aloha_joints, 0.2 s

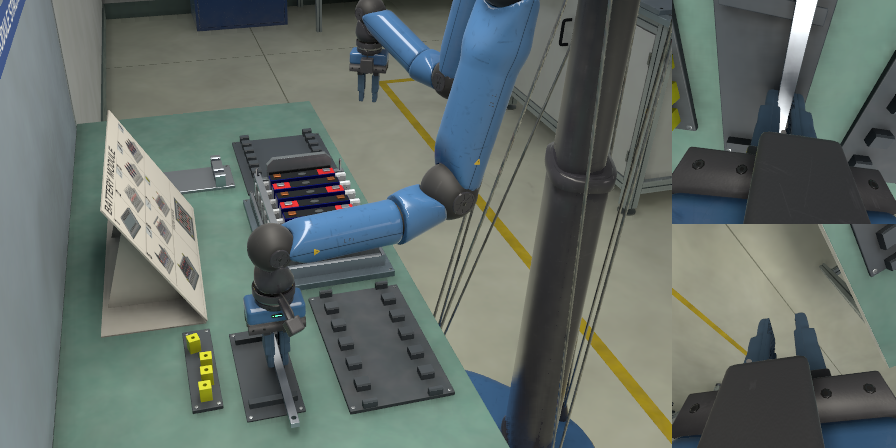R joints 48 6 105 0 -110 -134, 336 -499 117, 0 0 -100, 100 -8 0, 24. L joints 31 6 86 0 -92 -100, 418 419 16, 0 0 -100, -94 -35 0, 13. Torso joints 832. Base. Camera 206 1384 895, 10 -84 -53, -99 -11 0
[0.545, 0.106, 1.501, 0.003, -1.606, -1.754, 0.14, 0.837, 0.097, 1.830, 0.003, -1.928, -2.330, 0.25, 0.832, 0.000, 0.000, 0.000]

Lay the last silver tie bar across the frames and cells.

[0.538, 0.098, 1.541, 0.003, -1.637, -1.748, 0.07, 0.839, 0.097, 1.829, 0.004, -1.928, -2.331, 0.25, 0.832, 0.000, 0.000, -0.001]
